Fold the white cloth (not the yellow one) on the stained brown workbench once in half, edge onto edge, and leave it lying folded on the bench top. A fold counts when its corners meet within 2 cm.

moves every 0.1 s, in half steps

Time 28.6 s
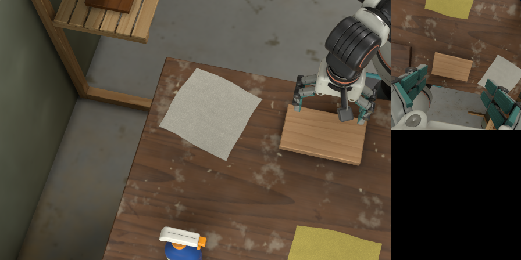C565 R551783388500600500403500525120e621655454

R501498503500500500460
R488502508500502500460
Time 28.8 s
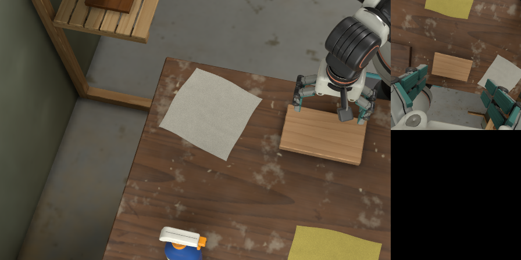C565 R551783388500600500403500525116e621655454

R467510519500504500460
R443520530500504500460
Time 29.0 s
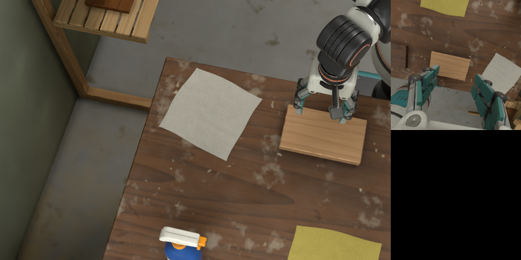C565 R546785390500600500404500527079e619656453

R425528538500506500460
R417530543500508500460
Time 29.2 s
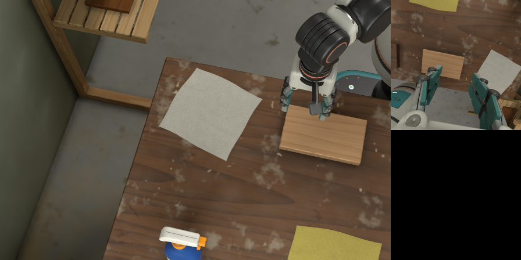C565 R537788395501600500404501529058e614657452

R415530542499508502460
R417530543499508502475
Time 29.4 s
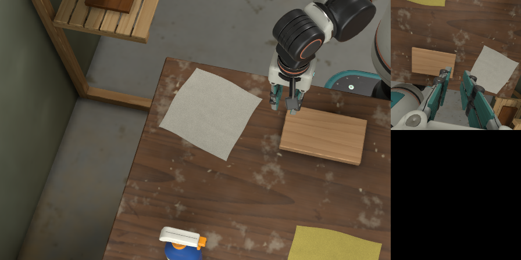C565 R527792399501600499405501532026e607660450

R419530544502508501500
R417528543502508501500
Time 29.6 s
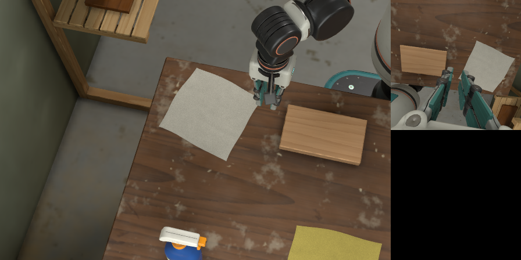C565 R518796404501600500406501535020e600663449

R417528543501508503500
R417530543501508503500
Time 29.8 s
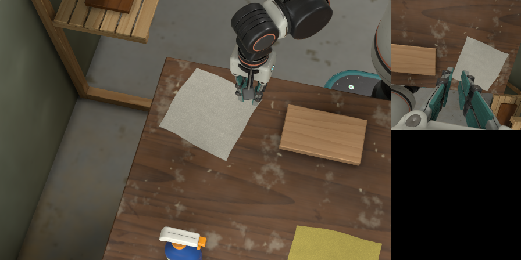C565 R511798408501600500407501537020e593666449

R418530541499508502500
R418528541499508502500
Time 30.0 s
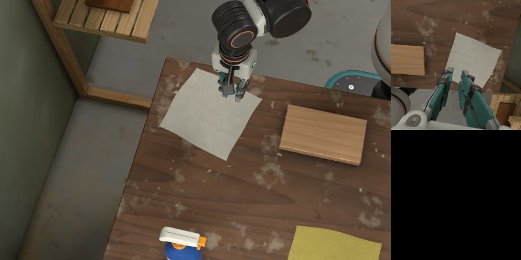C565 R499803413501600499409501541020e586670449

R419528542501508503500
R419530544502508501500
